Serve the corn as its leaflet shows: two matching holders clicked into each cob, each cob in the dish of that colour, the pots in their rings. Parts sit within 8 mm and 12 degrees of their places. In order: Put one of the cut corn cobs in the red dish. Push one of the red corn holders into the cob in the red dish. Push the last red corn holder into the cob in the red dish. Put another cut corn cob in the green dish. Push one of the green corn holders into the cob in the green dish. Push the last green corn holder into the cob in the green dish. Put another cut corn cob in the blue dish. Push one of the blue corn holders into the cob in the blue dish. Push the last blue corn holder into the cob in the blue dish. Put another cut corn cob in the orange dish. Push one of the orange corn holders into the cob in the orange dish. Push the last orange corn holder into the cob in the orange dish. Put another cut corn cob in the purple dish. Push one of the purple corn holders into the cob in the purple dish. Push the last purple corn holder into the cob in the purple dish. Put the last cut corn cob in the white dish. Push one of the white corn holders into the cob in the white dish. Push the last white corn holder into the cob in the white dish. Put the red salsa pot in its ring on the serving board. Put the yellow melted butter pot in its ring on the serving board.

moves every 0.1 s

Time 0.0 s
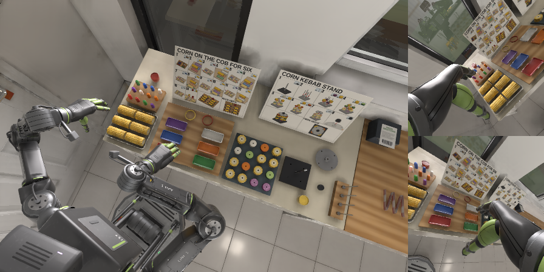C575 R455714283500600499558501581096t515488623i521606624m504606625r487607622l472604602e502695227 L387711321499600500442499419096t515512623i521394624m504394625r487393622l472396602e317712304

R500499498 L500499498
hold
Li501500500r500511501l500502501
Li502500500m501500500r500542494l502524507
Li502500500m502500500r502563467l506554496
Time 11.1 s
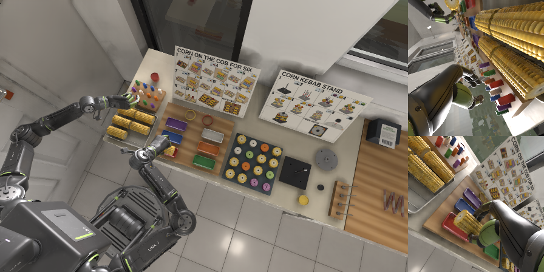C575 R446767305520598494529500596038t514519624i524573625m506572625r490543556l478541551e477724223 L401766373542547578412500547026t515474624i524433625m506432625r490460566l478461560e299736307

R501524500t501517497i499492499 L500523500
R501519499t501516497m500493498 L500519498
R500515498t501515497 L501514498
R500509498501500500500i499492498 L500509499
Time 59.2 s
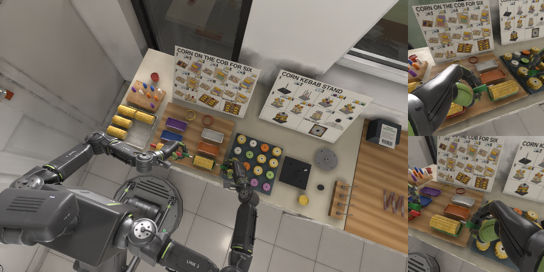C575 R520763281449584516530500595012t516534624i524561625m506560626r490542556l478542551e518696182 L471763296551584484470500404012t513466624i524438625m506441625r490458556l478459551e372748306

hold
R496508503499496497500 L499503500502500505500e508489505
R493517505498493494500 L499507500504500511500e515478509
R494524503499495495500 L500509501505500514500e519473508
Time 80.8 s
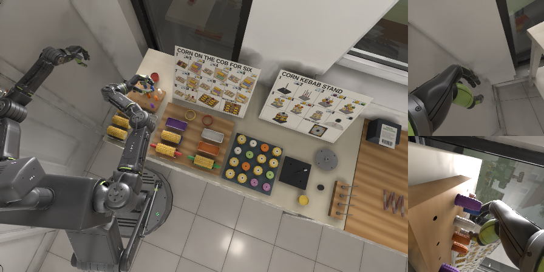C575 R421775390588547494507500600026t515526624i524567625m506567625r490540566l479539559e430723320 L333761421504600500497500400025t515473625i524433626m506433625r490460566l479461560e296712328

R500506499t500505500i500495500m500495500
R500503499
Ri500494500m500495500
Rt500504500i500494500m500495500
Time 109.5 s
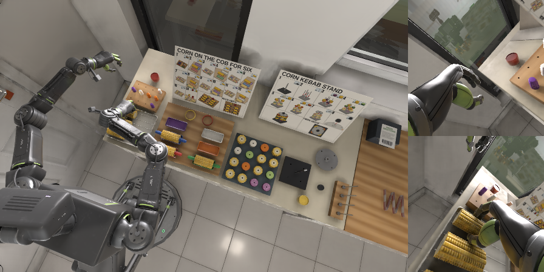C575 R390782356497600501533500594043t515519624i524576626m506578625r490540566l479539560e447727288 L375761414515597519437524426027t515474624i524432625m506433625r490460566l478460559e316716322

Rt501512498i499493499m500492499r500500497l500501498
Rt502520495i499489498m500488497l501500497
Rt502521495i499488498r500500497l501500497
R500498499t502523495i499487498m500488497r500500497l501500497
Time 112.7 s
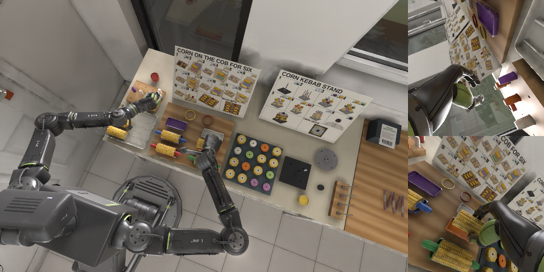C575 R501762307497600501529500596039t515520624i524574626m507574625r490543556l478542551e523708211 L428761374512537592401501512027t515474624i524432625m506433625r490460566l478460559e326730321

R503499498 L499499499500500500500
hold
hold
hold
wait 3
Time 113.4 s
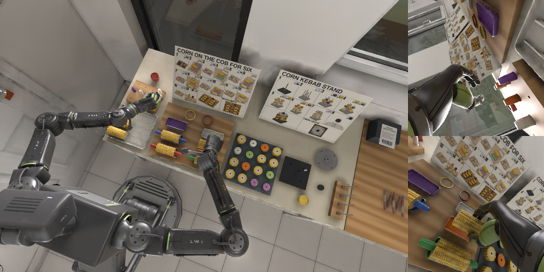C575 R502762306497600501529500596039t515520624i524574626m507574625r490543556l478542551e523708210 L428761374512538592401500513027t515474624i524432625m506433625r490460566l478460559e326730321

R497498500 L497499501
hold
R497498500
hold
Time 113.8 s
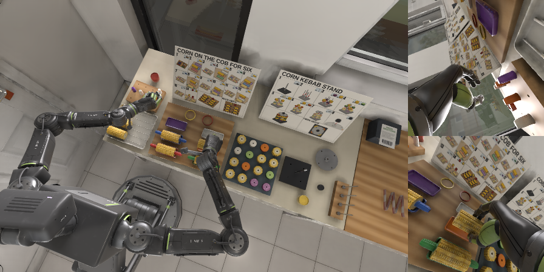C575 R501762306497600501529500596039t515520624i524574626m507574625r490543556l478542551e523708210 L428761374512538592401500512027t515474624i524432625m506433625r490460566l478460559e326730321

hold
R501509500501500501500 L497512501
R502520501501501502500t502520495i499489497m499490497 L495524503501500500500
R501525501t502518496i499490498m499491498 L496528502
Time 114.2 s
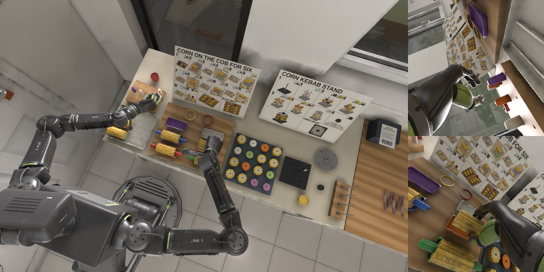C575 R502768307495600501530500595039t515520624i524574626m506574625r490543556l478542551e523709210 L427768375512537592401500512027t515474624i524432625m506433625r490460566l478460559e325734319

R499523500t502516497i499491498m499492498 L498525501500500500500
R499519499t502516497 L498520500
R499514499t502515497i499492499m500493498 L498514499
R499509499t501515497 L499509499
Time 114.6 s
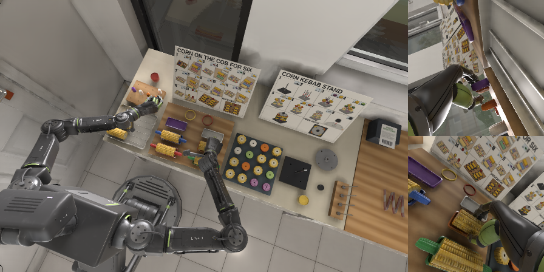C575 R502776307495600501530500595039t516520624i524574626m506574625r490543556l478542551e522712211 L427776375512537592401500512027t515474624i524432625m506433625r490460566l478460559e326740317

R499505499t501514497m500494498 L499506499t500495500i500505500m500505500
R499502500 L499502500
Ri499493498 Li500505500m500505500e501497501
L499499499t500496500i500505500m500505500
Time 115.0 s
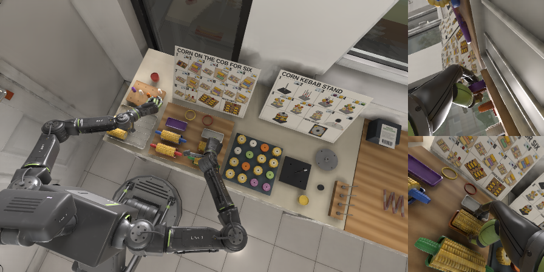C575 R502778307495600502530500595040t516520624i524574625m506574625r490543556l478542551e522712212 L427777375512537592401500513017t515470624i524437625m506438625r490460566l478460559e327741316

Lt500496500i500505500m500505500
Lt500496500i500501500m500505500
Lt500497499i500502499m500501499r500500499
Lt501492497i499504498m500503498r500500498l501500499
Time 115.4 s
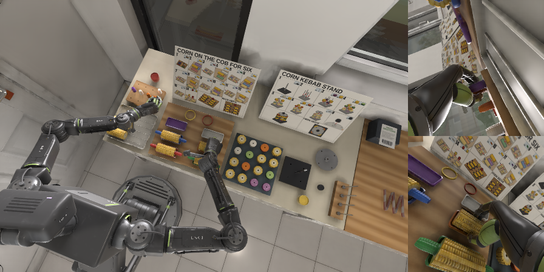C575 R502778307495600501530500595040t516520624i524575625m506574625r490543556l478542551e522712212 L427777375512537592401500513014t515468625i524439626m507440626r490460566l478460559e327740316

Rt500513498i500493499 Lt501488496i499507498m499505497r500500497l501500497
Rt500510498i500495499m500496499 Lt501488496r500500497
Rt500503500i500498500m500498500 L499493500i499507498m499506497r500500497
Rt500499500i500501500m500501500 L499486500r500500497l500500498
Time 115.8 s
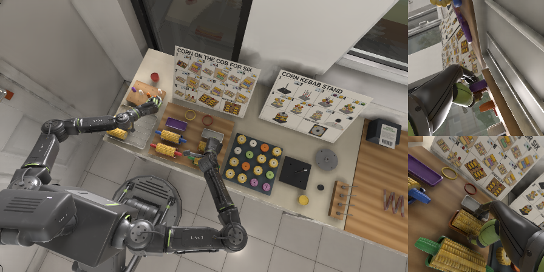C575 R502778307495600502530500595041t515519624i524575625m506575625r490543556l478542551e522712212 L427776375512537592401500512012t515467624i524439626m506440625r490460562l479460556e327740316

R499497499t500497500i500503500m500503500 L499475500r500500497l500500498
R499495499t500496500i500505500m500505500 L498468499r500500497l500500498
R499487499t500494500i500506500m500505500r500498504l500498504 L496463498499499499500m500506498r500500497l500499498
R498479500500500499500t500496500i500503500m500503500r500499504l500499503 L494465496496498498500
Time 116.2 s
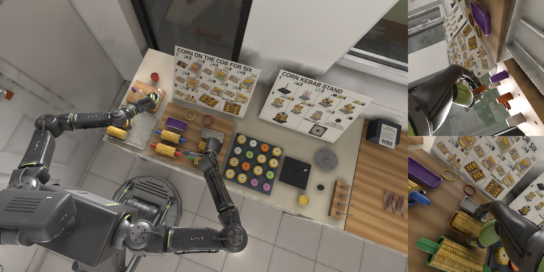C575 R502774307495600502530500595052t515514625i524581625m506580625r490542558l478541553e522712211 L426763375511538592401501512012t515467624i524439625m506440625r491460559l479460553e325732320

R494473503501498498500t500498500r500498507l501498506 L490473494493495496500r500499498l500499498
R489472507501496496500t500501500i500498500m500499500 L485482492490493494500
R481479514502492493500r500500504l500500503 L482489491488492492500e487494499
R473488521504489491500t500502500i500499500r500500504l500500503 L481492490487491492500r499499499l500499499
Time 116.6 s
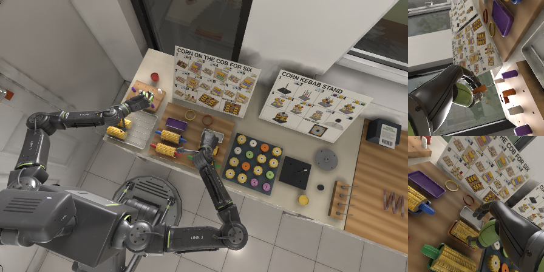C575 R496765312503600505521495598051t515514624i524579625m506580625r490541564l478540557e523710214 L420756371506551586401512500012t515467624i524439625m506440625r491459557l478459552e319728320

R469495524505488489500t500506500i499498500m500497500r500500502l500500502e498505530 L480493490486490492500
R468497525505487488500t500501500i499500500m500499500r500499502l501499502 L480493490486490491500
R468497525505486488500t500504500i500497500m500497500r499500500l501500500 L480494490486491491500t501489497r500498499
R468498525505487488500t500499500i501500500m500499500 L480495489486491492500
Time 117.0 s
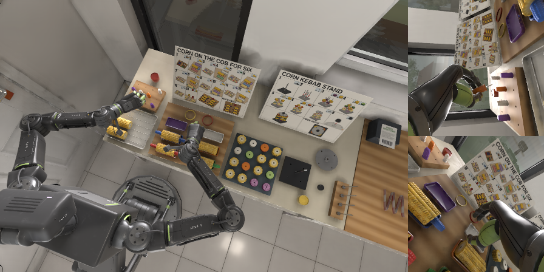C575 R483764323518597514500485599045t515517625i524578625m506577625r490540566l479539559e521713228 L411754366503567574404523482012t515467624i524439625m506440625r490458556l478458551e313727318

R468498525505487488500t500505499i500498500m500498499r500500499 L480497489487491492500
R468498525505487488500t499500500i499500500m500499500r501500500 L480499490487490492500
R469498524505487488500t500504500i500497500m500498500 L480499491486490492500
R469498524505487488500t500500501i500497500r500500501l500500501e487505531 L480499490486491492500
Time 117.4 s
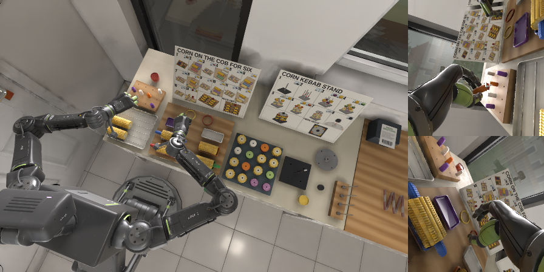C575 R470763334531591526478480595041t515520624i524576625m506575625r491540566l479540559e516717242 L403755361502580559412529463012t515467624i524439625m506441625r490457556l478458551e307728315

R469498524505486489500t500504500i500498500r499500500l500499500e486503530 L480499490487491492500
R469498525505486489500t500501500i500498500m500498500l500500501e485503529 L480500490487491492500
R469499524505487488500e484504528 L480500490486491492500
R469498524505487488500i501500500m500501500e483503527 L480499490486490492500
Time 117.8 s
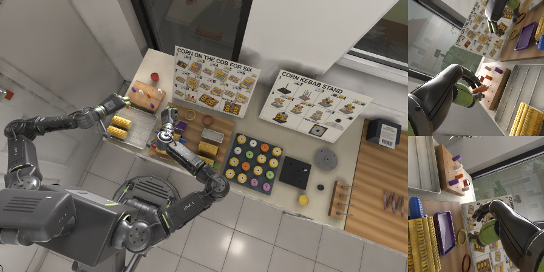C575 R456763345539583540455479587037t515521625i524574625m506573625r490540566l479539560e509718255 L395755356506590543422531446012t515467624i524439625m506441625r490457556l478458551e299727311

R470498524505487488500t500505499i500498500m500499500l500500499e482499527 L480500490486490492500
R471498524505487489500t500501500i500497500m500498500l500499500 L481500490487491492500
R471498523505486489500t500504500i499498500l500500499 L480500490487491492500
R471498523505486488500t500500501i500498500m500497500l501500500 L480500490486491492500
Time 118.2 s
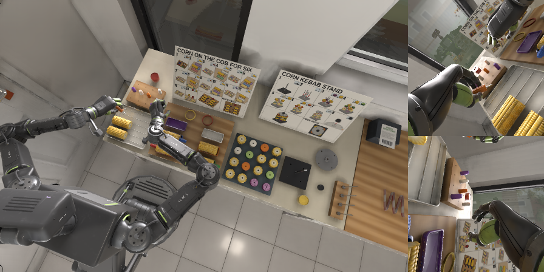C575 R443762356543572555435482574032t515524624i523571625m506572625r490540566l478539559e501718265 L386756351513596525435528429012t515467624i524439625m506441625r490457556l478458551e291725306

R471498524506487488500t500504500i500498500 L480501490486491492500
R471499523505487489500t500501500m500498500 L480502490487491492500
R471499523505486489500t500500499e477496521 L480504490487491492500
R472498523505487489500t500501500e477493520 L481506489486491492500
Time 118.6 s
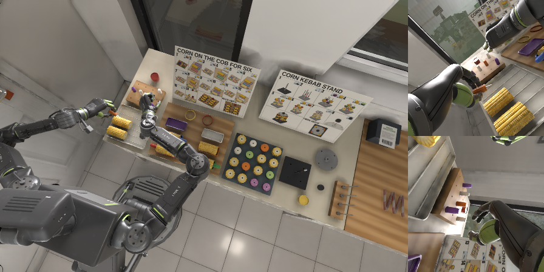C575 R432762366542561567421488561029t515526624i524570625m506570625r490540566l479539559e491717274 L379757346522597511447521418012t515467624i524439625m506441625r490457556l478458551e283722299

R472498524505487489500t500505499i500498500m500498500 L480507489486491492500
R473499523505487489500t500501500 L480507489486491492500
R479498518504489491500t500503500i500498500m500498500 L480507490487491492500
R486498512503493494500t500498500 L481507490487491493500
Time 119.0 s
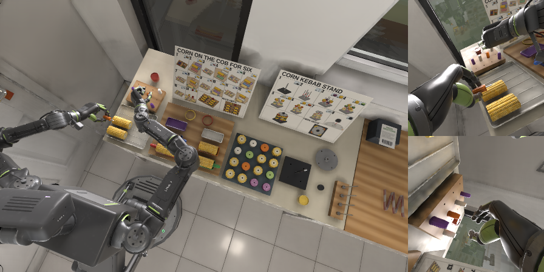C575 R419761377537549579410499544024t515528624i524567625m506567625r490540566l479539559e481715282 L370761341536593494463508407012t515467624i524439625m506441625r490457556l478458551e275717291

R492498506502496497500 L485505491490493494500
R496499502501497499500t500498500 L490503494493495496500
L494502496495497498500
L497501497497499499500
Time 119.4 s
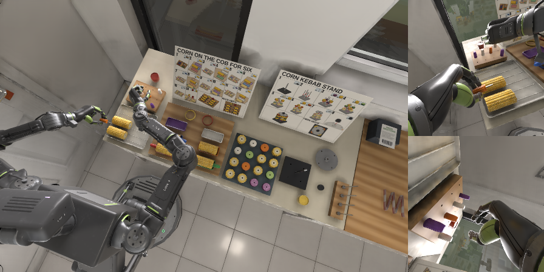C575 R417761378536547581409500540025t515527624i524567625m506567625r490540566l479539559e479715283 L366763338542590487470500405012t515467624i524439625m506441625r490457556l478458551e271713286

hold
R500499499
hold
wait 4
R502499498 L502498499
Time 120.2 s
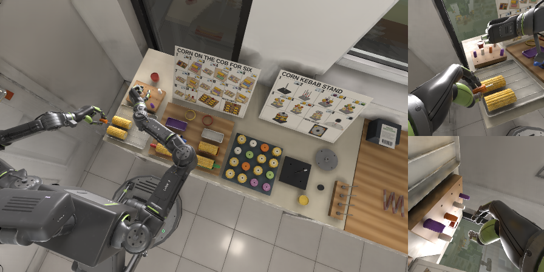C575 R417761378535547581409500540026t515527624i524567625m506567625r490540566l479539559e478715283 L366763338542590486470500405012t515467624i524439625m506441625r490457556l478458551e271712286

R503499498 L503498498
L502499498
hold
L500499499
R500500499
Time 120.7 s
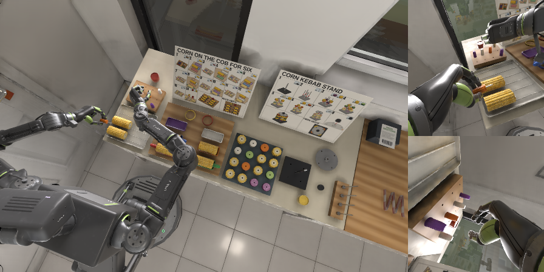C575 R418761378535547581409500540026t515527624i524567625m506567625r490540566l479539559e479715283 L366763338542590486470500405012t515467624i524439625m506441625r490457556l478458551e271713286

R499510499500500499500
R498521500
R499526500
R500524499e493517499
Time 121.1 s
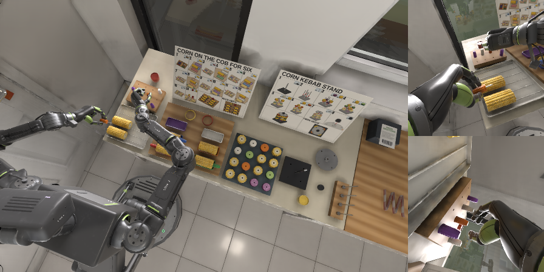C575 R417769378536547581409500541026t515527624i524567625m506567625r490540566l479539559e477721282 L366763338542590486470500405012t515467624i524439625m506441625r490457556l478458551e271713286

R501520498
R500515498
R500510499
R500506499t500504500i500496500m500496500
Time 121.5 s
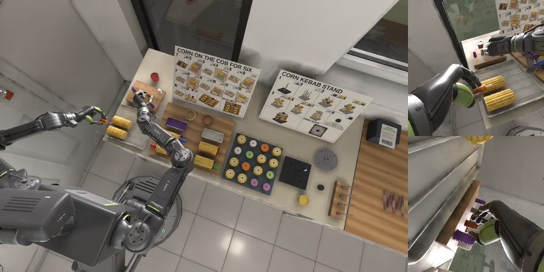C575 R417776378536547581409500541025t515527624i524567625m506567625r490540566l479539559e475726281 L366763338542590486470500405012t515467624i524439625m506441625r490457556l478458551e271713286

R501502499
R501502499t500504500i500495500m500495500 Lt500490497i498507498m500507497
Rt500503500i500495500m500495500
Rt501503500i500495500m500495500
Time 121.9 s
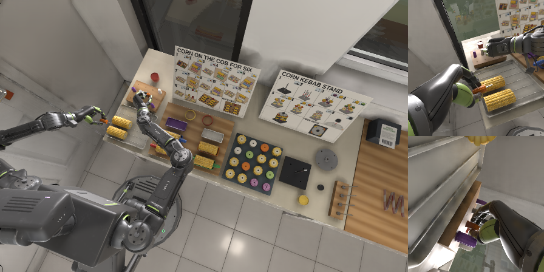C575 R417777378536547581409500541015t514531624i524561626m506561625r490540566l479539559e475727281 L366763338542590486470500405012t515467624i523440625m506441625r490457556l478458551e271713286

Rt501503500i500499500m500495500
Ri500498499m500499499
Rt501507498i499496499m500497498r500500498l500500498
Rt502512496i499494498m500495497r500500497
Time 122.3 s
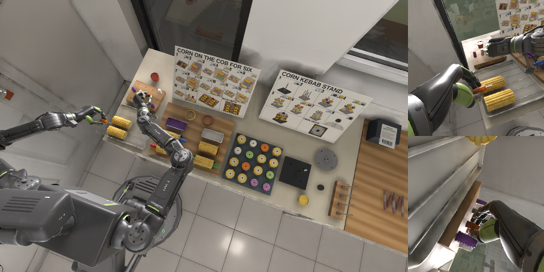C575 R417777378536547581409500541013t515533624i524561626m506560625r490540565l479539558e475727281 L366763338542590486470500405012t515467624i523440625m506441625r490457556l478458551e271713286

Rl501500497
Rt501511497i499492498m500493498r500500497
R501498499r500500497l501501498
R501493499m499493497l500500498
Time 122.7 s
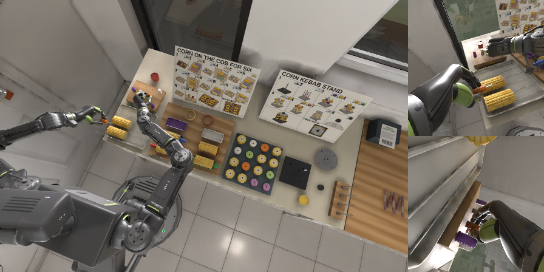C575 R417777378536547581409500541012t515533624i524560626m507560625r490540561l479540555e475727281 L366763338542590486470500405012t515467624i523440625m506441625r490457556l478458551e271713286

R501486499r500500497l500500498
R501476499t501511497i499494498m499495498l500500498
R501467498t500508498i499496499m500497499r500501497l500501498
R504463496500502501500l500501498
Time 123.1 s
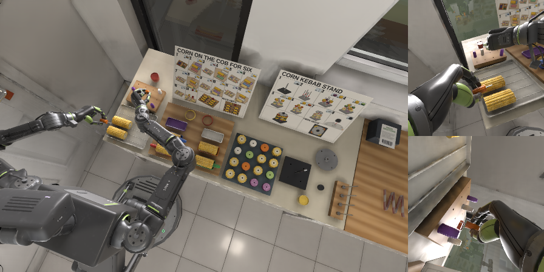C575 R417768378536547581409500541012t514532624i524560626m506559625r490540559l478540553e477721282 L366763338542590486470500405012t515467624i523440625m506441625r490457556l478458551e271713286

R508465493499503504500r500501498l500501498e513473499
R516476486497505508500i499496498m500496498r500501499
R525487480495507511500
R531494477494509513500t501509497r500501499l500501499
